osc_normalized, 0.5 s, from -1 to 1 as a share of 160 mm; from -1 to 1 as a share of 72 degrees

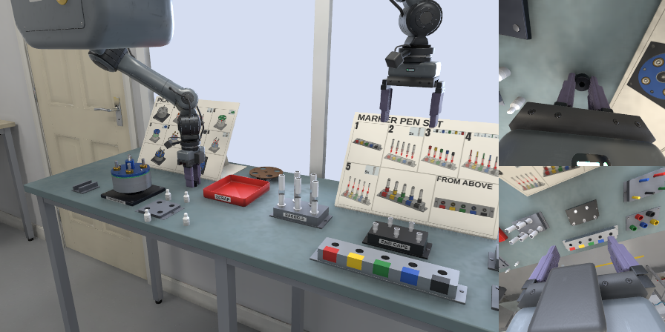R 434 -483 316, 0 0 -100, 0 -100 0, 94. L 420 214 14, 0 0 -100, 99 12 0, 27. Base. Camera -445 -729 496, 74 59 -32, 62 -79 -2

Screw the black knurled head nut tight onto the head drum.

[0.000, 0.000, 0.000, 0.000, 0.000, 0.000, -1.00, -0.131, 0.073, 0.363, 0.004, 0.003, 0.095, 1.00, 0.000, 0.000, 0.000]
